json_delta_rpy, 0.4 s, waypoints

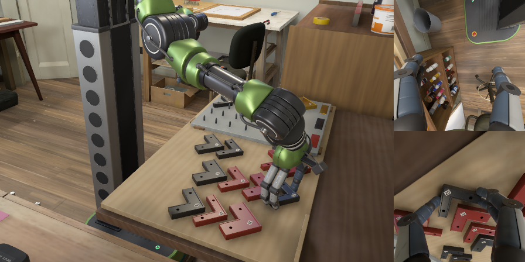R 650 -396 924, 0 0 -100, -42 -91 0, 68, tips 0 -44 146, 12 39 147, -12 42 147. L 137 202 918, 26 -10 -96, -94 22 -27, 126, tips 0 75 145, 12 -74 147, -12 -74 147. Base. Camera 713 -1052 1420, -35 81 -48, 91 41 3

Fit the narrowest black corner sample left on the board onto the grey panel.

{"right": {"position": {"x": -20.5, "y": 29.9, "z": 41.7}, "grip": 0.42, "thumb": {"thumb_x": 0.0, "thumb_y": 5.9, "thumb_z": -0.2}, "index": {"index_x": 0.0, "index_y": -2.4, "index_z": -0.2}, "middle": {"middle_x": 0.0, "middle_y": -8.5, "middle_z": -0.7}}, "left": {"rotation": {"roll": -0.1, "pitch": -0.1, "yaw": 0.0}}, "base": {"forward": -0.1, "left": 0.1, "turn_left": 0.0}}
